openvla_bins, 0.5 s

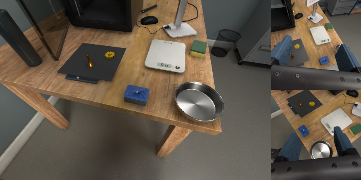R 160 -144 136, -53 -18 83, 68 -67 29, 71. L -156 -231 113, 59 -36 73, 77 52 -36, 94. Camera 375, 0 -61 -79

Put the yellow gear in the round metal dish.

81 124 198 98 159 167 193 128 128 128 128 128 128 255
